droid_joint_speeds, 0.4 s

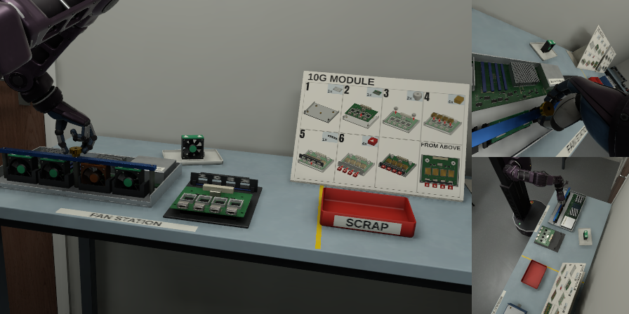R joints 113 15 -137 111 74 -75 149, 481 -107 97, 0 0 -100, 61 -79 0, 25, tips 13 19 105, 20 56 105, 5 58 105, -8 34 56, -18 33 50. Torso joints 705. Base. Camera -511 -631 447, 94 15 -31, 17 -98 5

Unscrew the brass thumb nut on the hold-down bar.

[-0.07, 0.72, 0.05, 0.46, -1.25, 0.61, -1.41, 0.95, 0.008, 0.078, -0.029, -0.005, -0.024, -0.010, 0.000, -0.041, -0.016, 0.002, 0.000, -0.008, 0.001, 0.000, -0.003, 0.002, 0.000, 0.000, 0.000]
